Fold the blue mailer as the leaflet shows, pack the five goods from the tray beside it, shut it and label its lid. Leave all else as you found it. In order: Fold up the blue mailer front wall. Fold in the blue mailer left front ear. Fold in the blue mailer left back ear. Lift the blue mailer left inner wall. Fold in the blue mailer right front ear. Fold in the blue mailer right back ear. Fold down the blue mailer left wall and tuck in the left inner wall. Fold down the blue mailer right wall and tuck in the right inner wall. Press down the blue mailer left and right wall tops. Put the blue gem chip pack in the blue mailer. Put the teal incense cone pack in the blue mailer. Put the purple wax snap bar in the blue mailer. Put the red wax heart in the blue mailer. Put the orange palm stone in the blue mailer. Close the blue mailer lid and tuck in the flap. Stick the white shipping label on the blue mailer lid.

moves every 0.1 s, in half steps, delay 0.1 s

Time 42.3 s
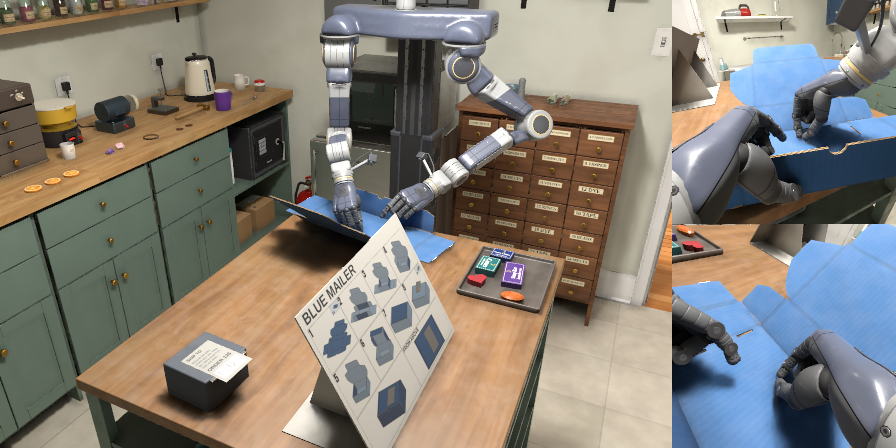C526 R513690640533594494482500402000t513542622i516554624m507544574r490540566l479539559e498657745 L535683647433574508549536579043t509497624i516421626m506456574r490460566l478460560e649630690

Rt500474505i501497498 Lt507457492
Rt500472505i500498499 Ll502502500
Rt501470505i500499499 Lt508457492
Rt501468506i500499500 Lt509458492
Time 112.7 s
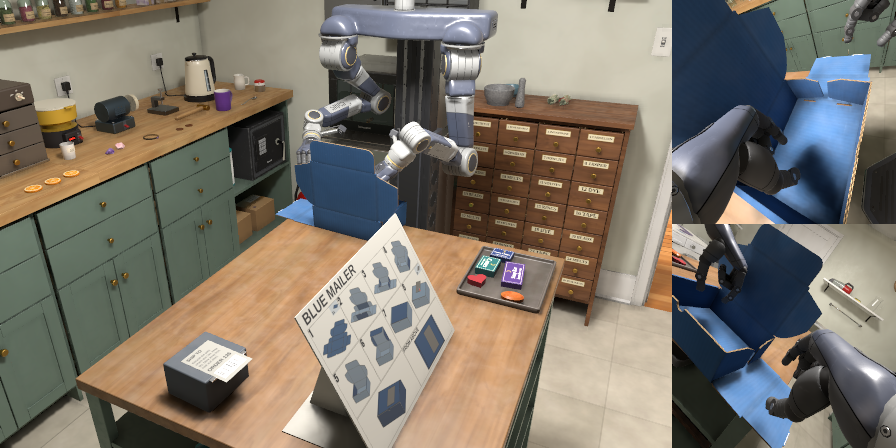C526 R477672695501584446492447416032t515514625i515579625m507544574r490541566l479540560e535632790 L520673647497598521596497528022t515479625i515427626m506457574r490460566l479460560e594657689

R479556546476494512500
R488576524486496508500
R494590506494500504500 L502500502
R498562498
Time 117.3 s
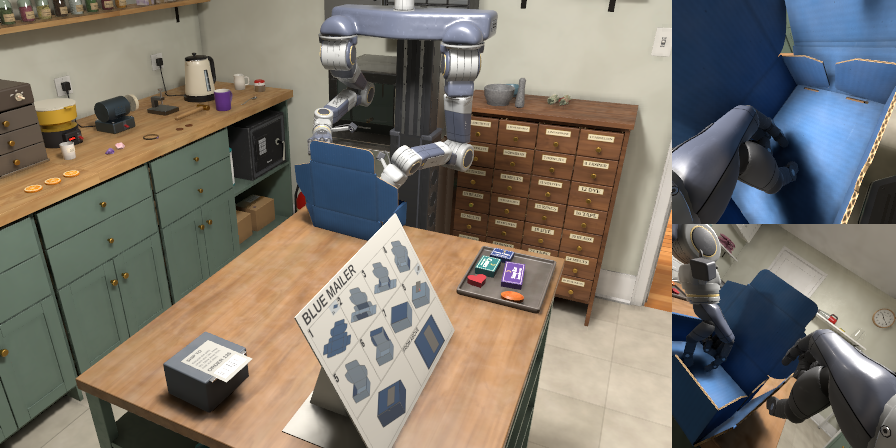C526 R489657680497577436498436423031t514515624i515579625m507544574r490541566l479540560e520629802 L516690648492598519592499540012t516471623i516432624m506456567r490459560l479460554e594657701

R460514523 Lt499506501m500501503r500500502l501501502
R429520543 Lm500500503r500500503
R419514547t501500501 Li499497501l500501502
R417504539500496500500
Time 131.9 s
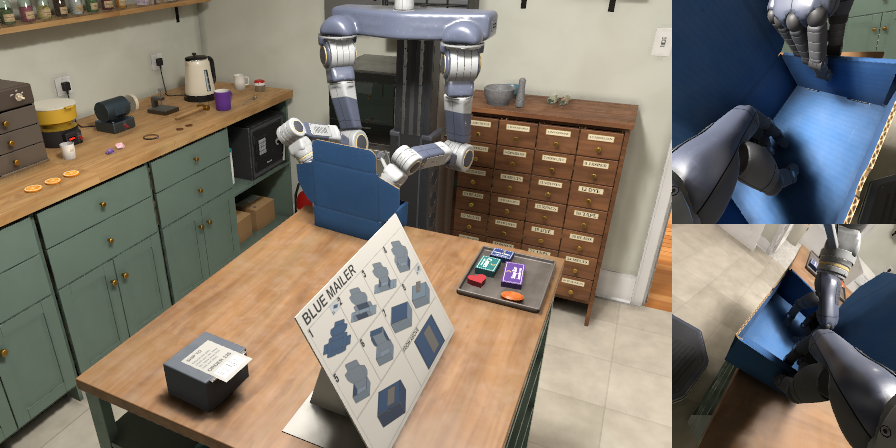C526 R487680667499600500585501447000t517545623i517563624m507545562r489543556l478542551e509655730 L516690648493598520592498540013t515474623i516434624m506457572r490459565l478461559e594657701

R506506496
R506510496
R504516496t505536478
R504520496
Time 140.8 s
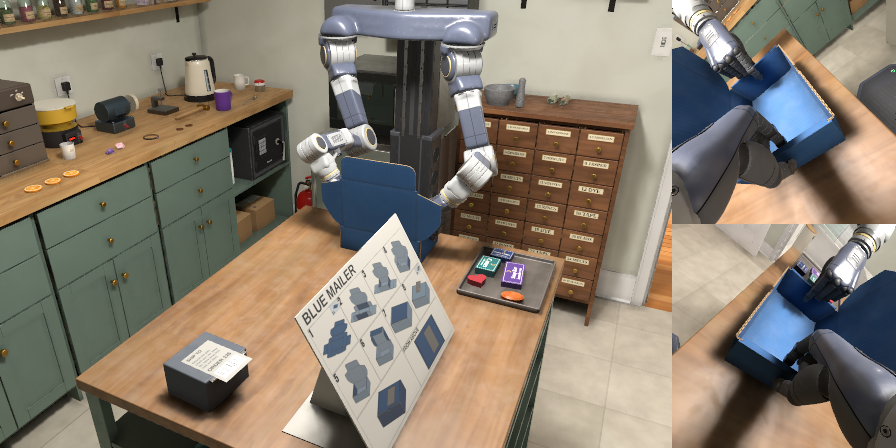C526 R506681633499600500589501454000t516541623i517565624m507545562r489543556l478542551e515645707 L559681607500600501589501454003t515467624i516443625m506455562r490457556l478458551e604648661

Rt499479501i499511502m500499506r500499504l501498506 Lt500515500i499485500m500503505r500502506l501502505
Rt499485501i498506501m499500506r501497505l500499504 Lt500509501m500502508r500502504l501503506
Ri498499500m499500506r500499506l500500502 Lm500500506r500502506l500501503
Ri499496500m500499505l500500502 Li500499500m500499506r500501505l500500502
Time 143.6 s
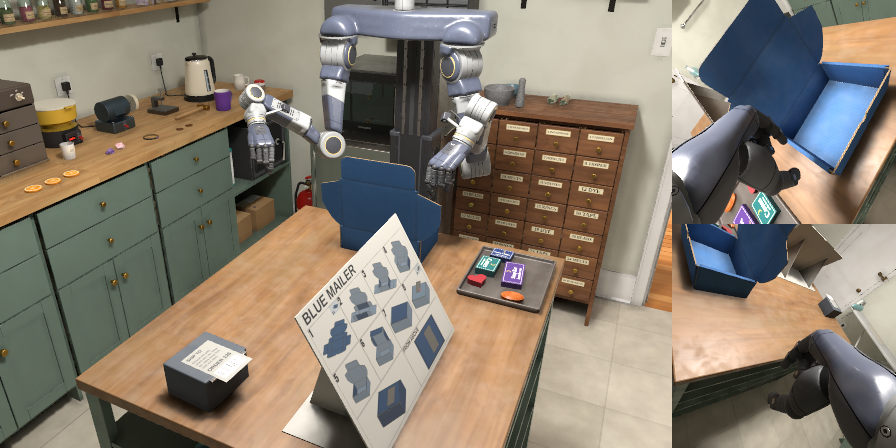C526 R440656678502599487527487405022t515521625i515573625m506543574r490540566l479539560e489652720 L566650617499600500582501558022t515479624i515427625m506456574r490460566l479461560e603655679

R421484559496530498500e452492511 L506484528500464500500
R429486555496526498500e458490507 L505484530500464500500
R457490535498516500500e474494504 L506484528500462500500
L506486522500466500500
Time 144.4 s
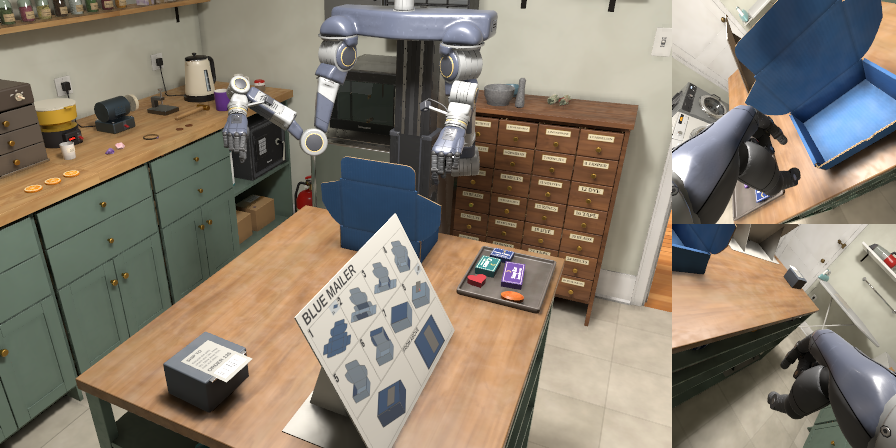C526 R421652692500599483503483401022t515521625i515573625m506543574r490540566l479539560e477651722 L568645626499600500548501588022t515479624i515427625m506456574r490460566l479461560e598657687

hold
hold
R502500504
R502498504
hold
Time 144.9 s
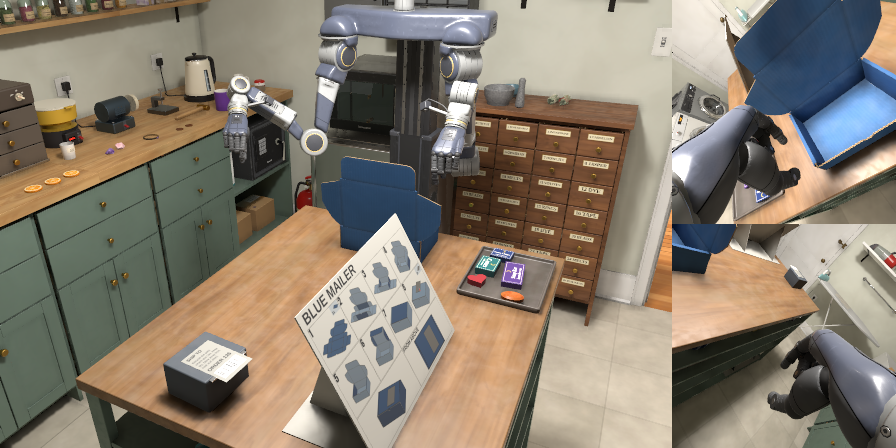C526 R421652692500599484503484401022t515521625i515573625m506543574r490540566l479539560e477651723 L568645626499600500548500588022t515479624i515427625m506456574r490460566l479461560e598657687

hold
hold
B500504500
B501513501
B503526501
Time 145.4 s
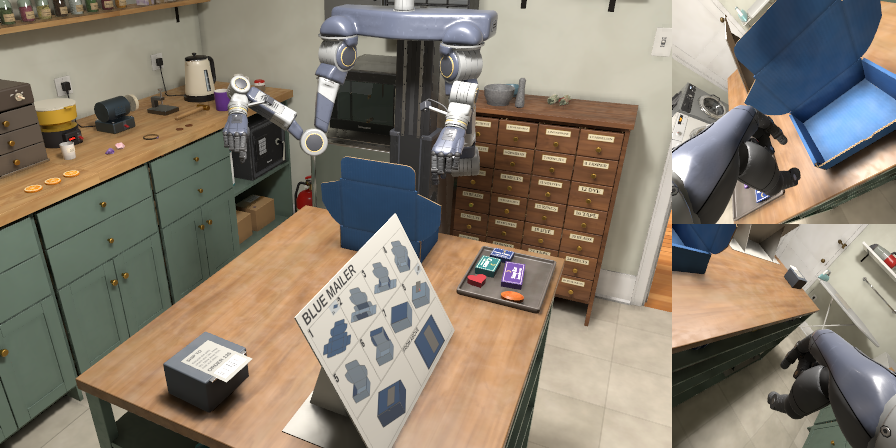C526 R422652692500599483503483401022t515521625i515573625m506543574r490540566l479539560e479651721 L568645625500600500548500588022t515479624i515427625m506456574r490460566l479461560e600657686

B504538501
R512496494 B504548502
B505556503
B505560503
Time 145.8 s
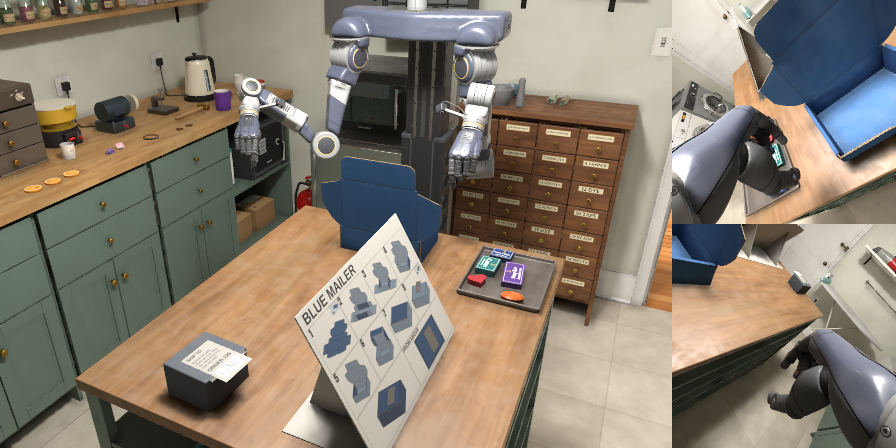C526 R434652682500599483504483401022t515521625i515573625m506543574r490540566l479539560e491651713 L581645617500600500548500588022t515479624i515427625m506456574r490460566l479461560e612657678

B505561503
B505558503
B505554502
B505547502
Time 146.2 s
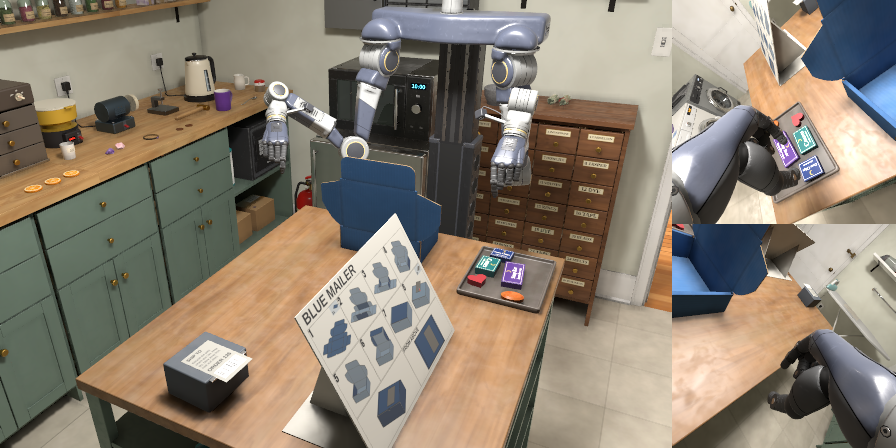C526 R458652666500599484505484401022t515521625i515573625m506543574r490540566l479539560e512651698 L605645602499600500547500588022t515479624i515427625m506456574r490460566l479461560e634657664

B504537502
B502525501
B501512500
hold
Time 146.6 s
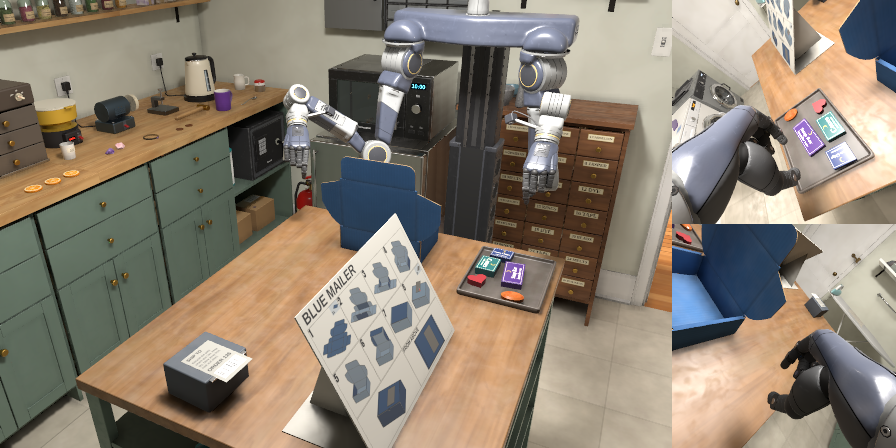C526 R472652656500599484505484401022t515521625i515573625m506543574r490540566l479539560e527651688 L620645592499600500547500588022t515479624i515427625m506456574r490460566l479461560e648657655

hold
hold
hold
hold
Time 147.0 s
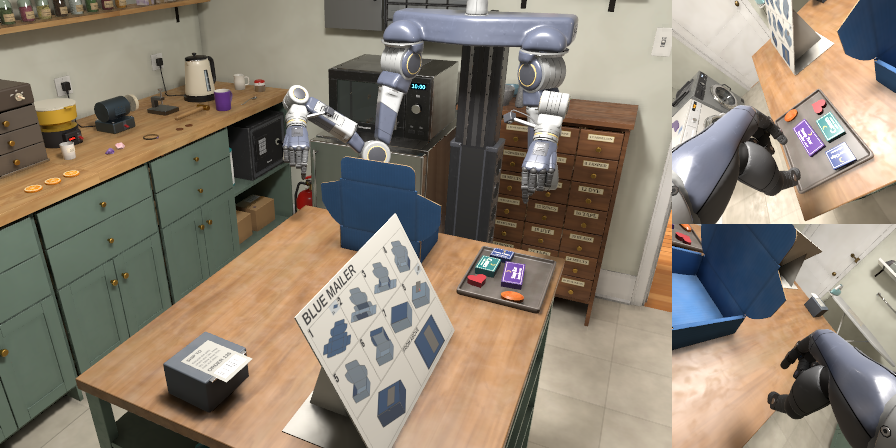C526 R471653657500599483505483402022t515521625i515573625m506543574r490540566l479539560e527651688 L619645593500600500547500588022t515479624i515427625m506456574r490460566l479461560e649657654

hold
hold
hold
L496504506494514498500t500502500i500498500
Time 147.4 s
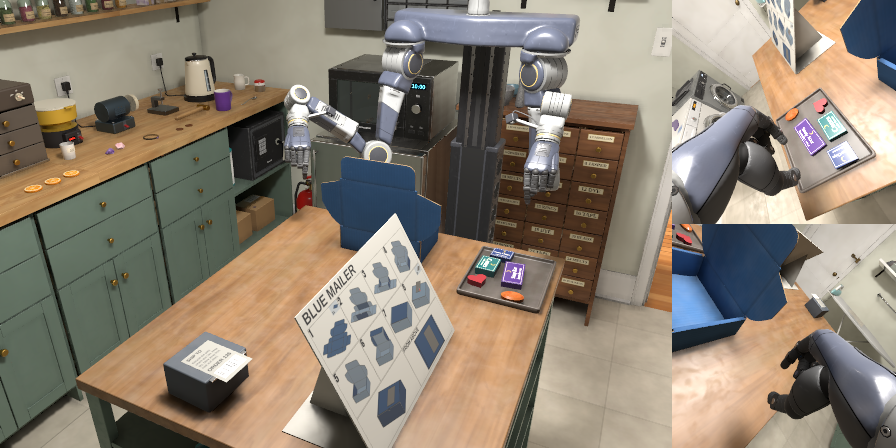C526 R472652656500599484505484401022t515521625i515573625m506543574r490540566l479539560e527651688 L620645592499600500547500588022t515479624i515427625m506456574r490460566l479461560e649657654

L496512508490530498500t500511500i500490500
L496514508488536498500t500516500i500485500
L498516508488536498500t500513500
L496518508488534498500
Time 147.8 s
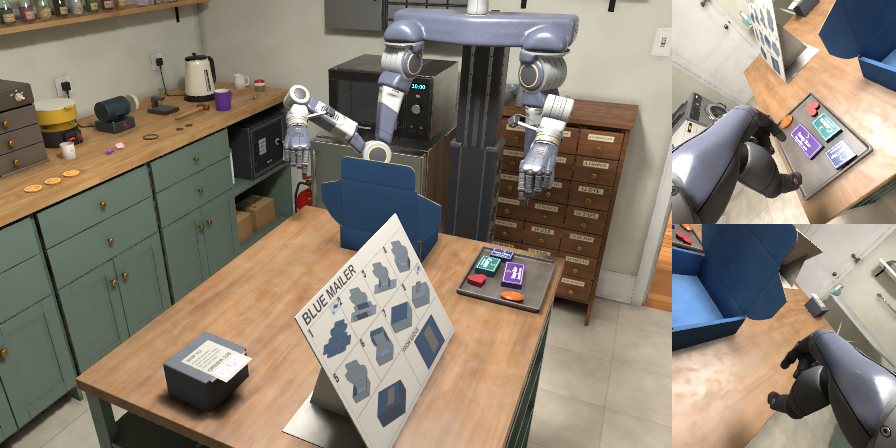C526 R472652656500599484505484401022t515521625i515573625m506543574r490540566l479539560e527651688 L618647593500600493564505576040t515491625i515416625m506456574r490460566l479461560e645658662

L496518506488534498500
L496518506488536496500
L496518508488536496500
L496518510488534498500
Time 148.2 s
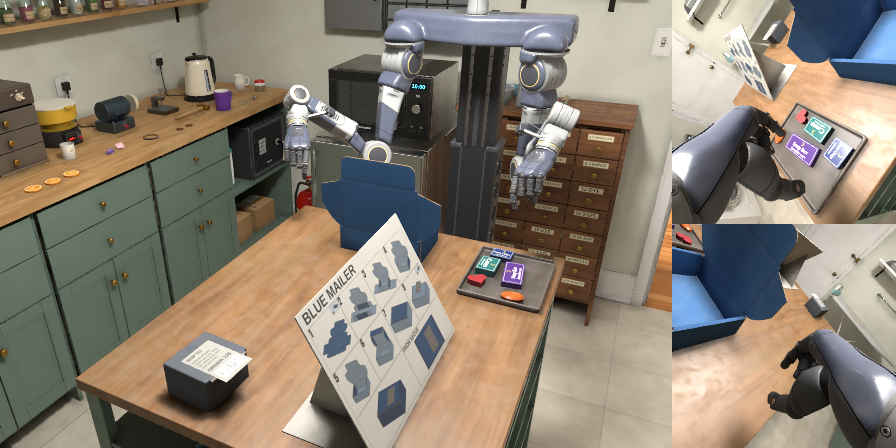C526 R472652656500599484505484401022t515521625i515573625m506543574r490540566l479539560e527651688 L617651594500599484582509556046t515495625i515412625m506456574r490460566l479461560e641658667

L498520510490534498500
L498518510488534496500
L498516508488536496500
L498516508488536498500
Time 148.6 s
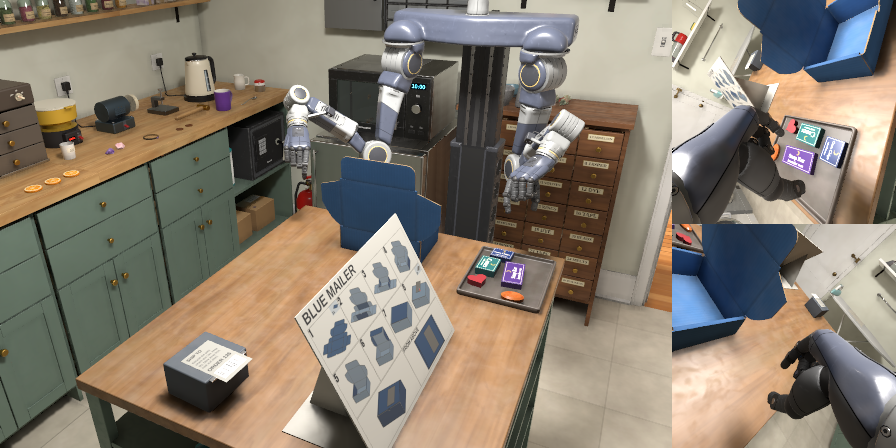C526 R472652656500599484505484401022t515521625i515573625m506543574r490540566l479539560e527651688 L616655596497597476594511532046t515495625i515412625m506456574r490460566l479461560e639657670

L498518508488534498500
L498518510490534496500
L498516510490536496500
L498516508488536498500
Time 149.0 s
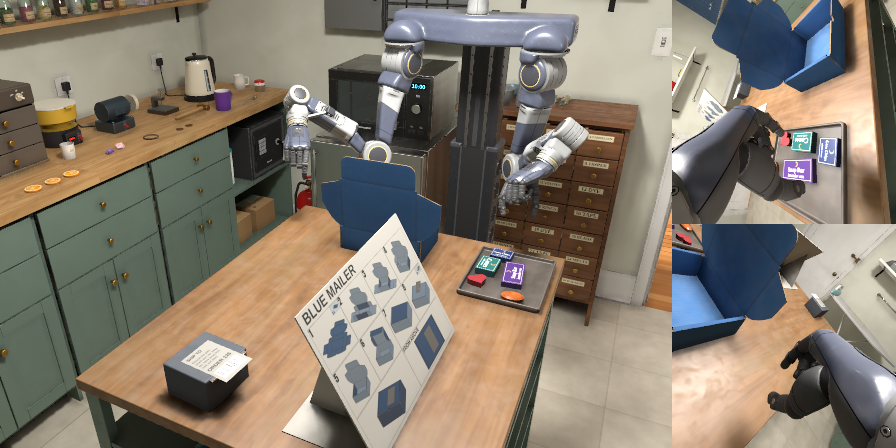C526 R472652656500599484505484401022t515521625i515573625m506543574r490540566l479539560e527651688 L615659597493595470599510508046t515495625i515412625m506456574r490460566l479461560e638657671

L498518506488534498500
L496516506488534498500
L496516506490536496500
L498516506490534496500
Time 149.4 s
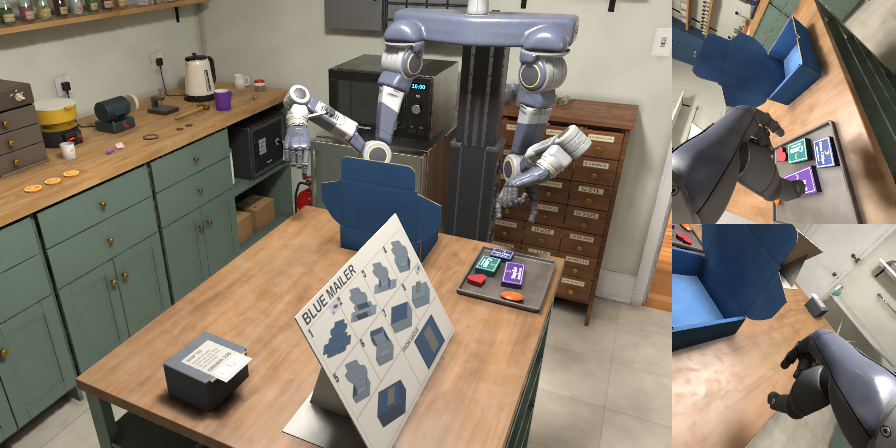C526 R472652656500599484505484401022t515521625i515573625m506543574r490540566l479539560e527651688 L614662598485592464598508480046t515495625i515412625m506456574r490460566l479461560e639657670

L498516506488534498500
L498516508488536498500
L500516508490532496500
L500510504494520498500
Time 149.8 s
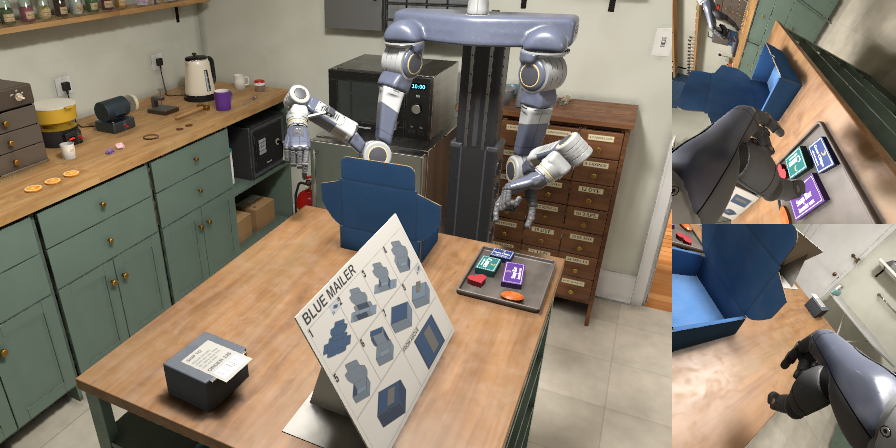C526 R472652656500599484505484401022t515521625i515573625m506543574r490540566l479539560e527651688 L613666599478589461589502454046t515495625i515412625m506456574r490460566l479461560e641658668

hold
hold
L502498502
hold
hold
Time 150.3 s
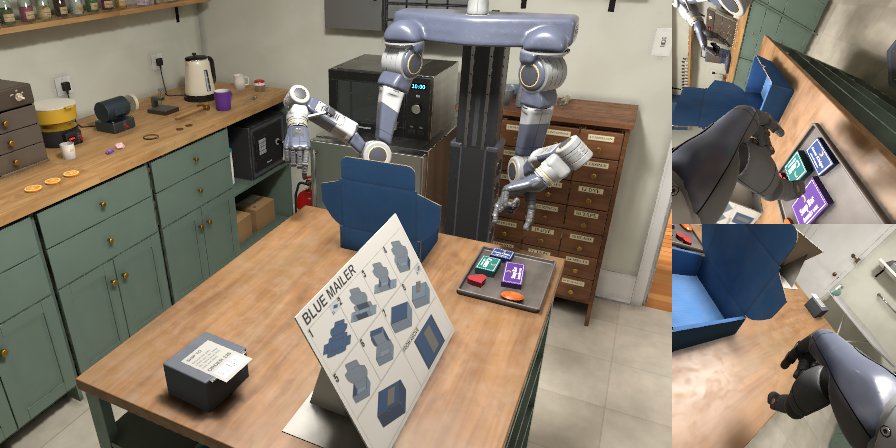C526 R472652656500599484505484401022t515521625i515573625m506543574r490540566l479539560e527651688 L612667599475589461585500447046t515495625i515412625m506456574r490460566l479461560e641658667

hold
L504500502
hold
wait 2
L492536492
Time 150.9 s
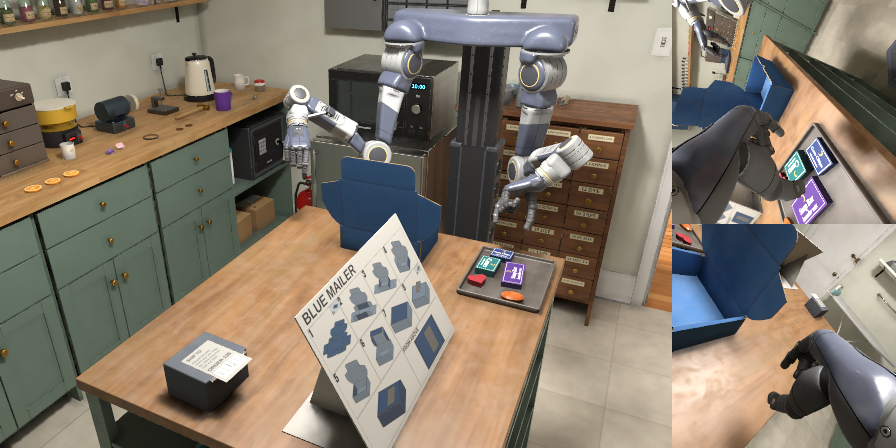C526 R472652656500599484505484401022t515521625i515573625m506543574r490540566l479539560e527651688 L613667599475589461585500447046t515495625i515412625m506456574r490460566l479461560e641658667

L484570484
L484578486
L490568492
L496556498
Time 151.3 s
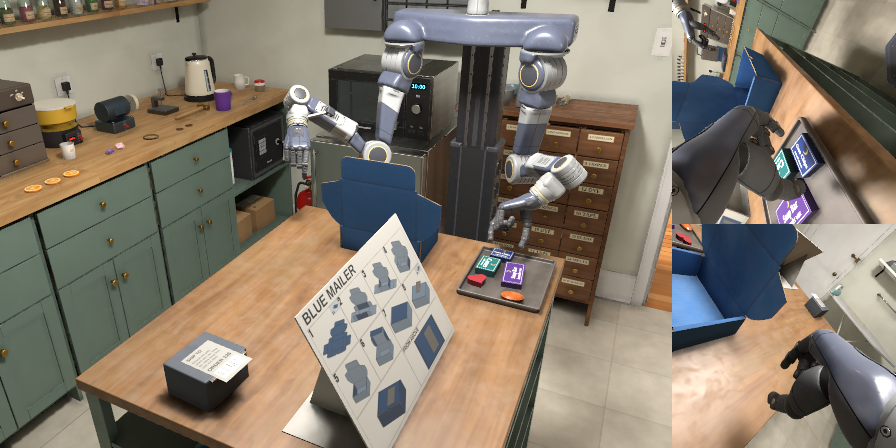C526 R472652656500599484505484401022t515521625i515573625m506543574r490540566l479539560e527651688 L610681596475589461585501447046t515495625i515412625m506456574r490460566l479461560e640657669

L498544502
L500524504
L502506502
L502500500
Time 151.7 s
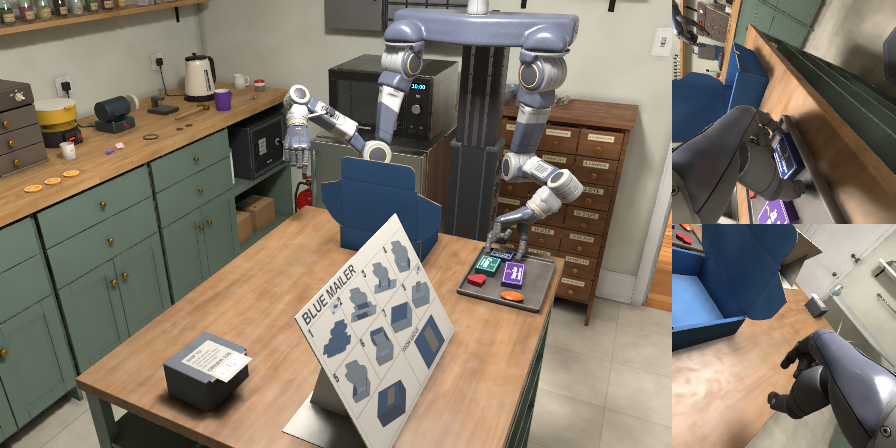C526 R472652656500599483505483401022t515521625i515573625m506543574r490540566l479539560e527651688 L609689596475589461585500447046t515495625i515412625m506456574r490460566l479461560e638657672

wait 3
Lt500496500i500506500
hold
hold
Lt501496500i500505500
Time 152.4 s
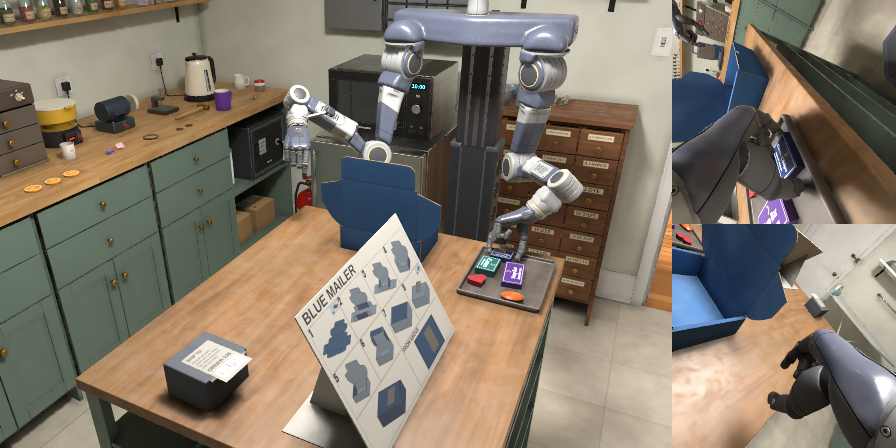C526 R472652656500599484505484401022t515521625i515573625m506543574r490540566l479539560e527651688 L609689596475589461585500447040t514492624i515417625m506456574r490460566l479461560e638657672

Li500505500
Lt501496500i500505500
Lt501496500i500505500
Li500501500
Lt500498500i500503500
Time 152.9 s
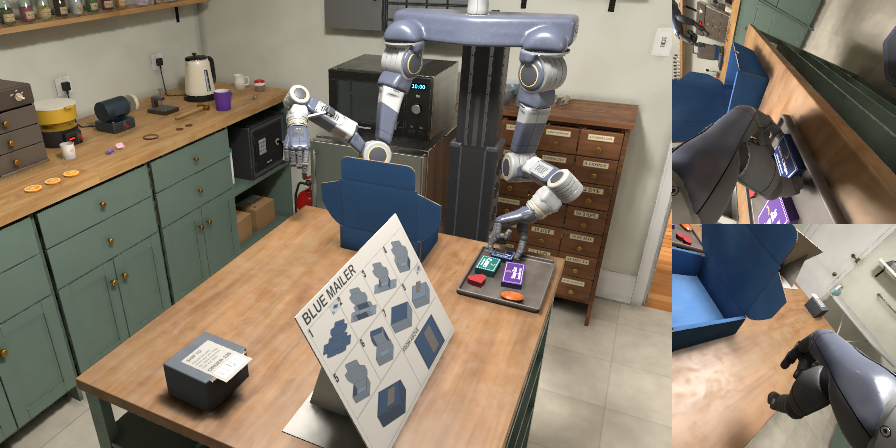C526 R472652656500599484505484401022t515521625i515573625m506543574r490540566l479539560e527651688 L609689596475589461585500447034t515488624i515422625m506456573r490460565l478461559e638657672

Lt501491499i501509499m500500498r500500498l500499498
Lt501486499i501515498m500500497r500500497l501500497
Lt501484498i501516497m500500497l501499497
Lt501483498i502517497m500500497r500500497l501499497
L498476500i502517497m500500497r500500497
L490436498m500500497l500500498
L472420494500498500500m501500497r500500497l500500498
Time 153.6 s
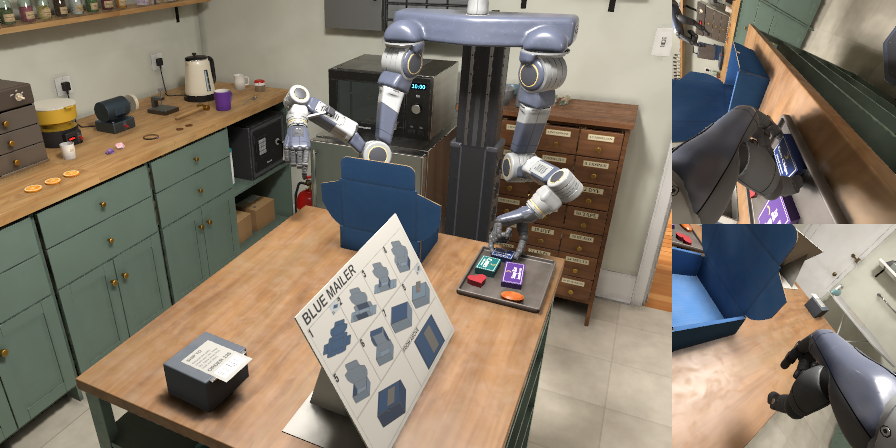C526 R472652656500599484505484401022t515521625i515573625m506543574r490540566l479539560e527651688 L608685596475589461585500447033t515488624i515423625m506456569r490460561l479460555e639657670

L446440491
L422460489500498500500m500500497r500499497l500499498
L408468486
L404472488498496502500m500500497l500499498e529498444
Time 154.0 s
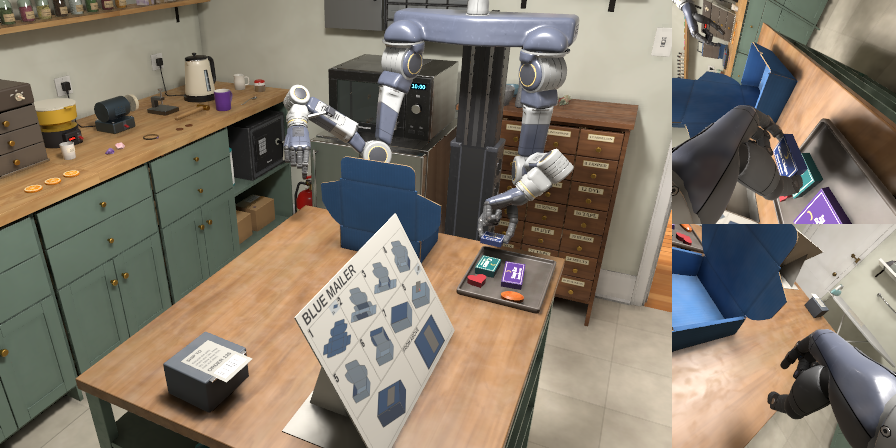C526 R472652656500599484505484401022t515521625i515573625m506543574r490540566l479539560e527651688 L595673593477589461586500448033t515488624i515423625m506456566r491459558l479459553e645658661

L404476492498496502500m500499498r499499499e525494440
L406480502500496502500
L400486514500496502500
L400492524498496502500m500499499r500499499l500499499
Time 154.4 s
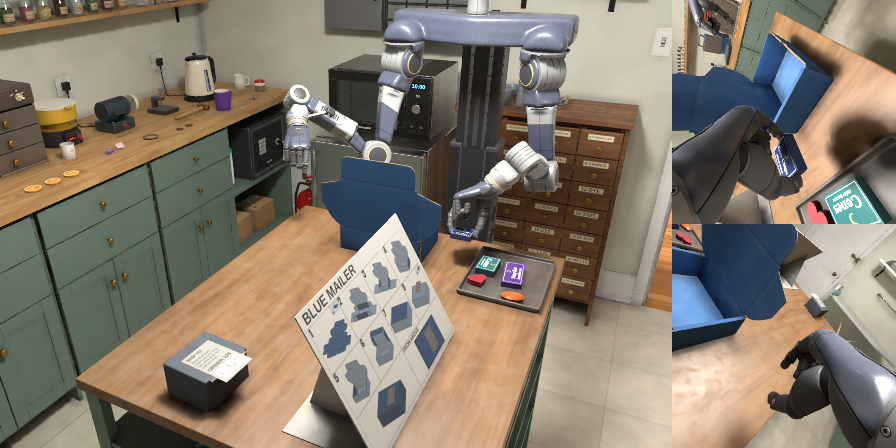C526 R472652656500599484505484401022t515521625i515573625m506543574r490540566l479539560e527651688 L573668592478589460587500451033t515488624i515423625m506455564r490458557l478459552e648656648

L401496536498496502500
L403498540498496502500
L405502538500496502500
L419516535
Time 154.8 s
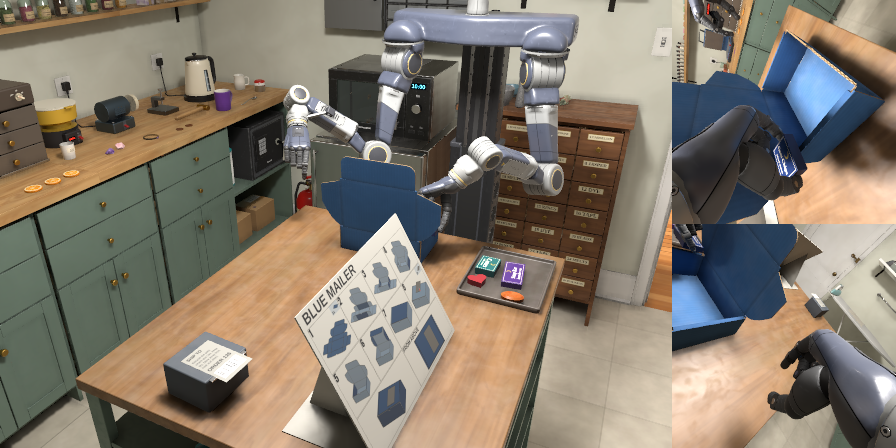C526 R472652656500599484505484401022t515521625i515573625m506543574r490540566l479539560e527651688 L552668600479589459588499453034t515488624i515423625m506454563r490458556l478458551e643654638

L438536529498498502500
L462558521498498502500
L484580512
L498582504
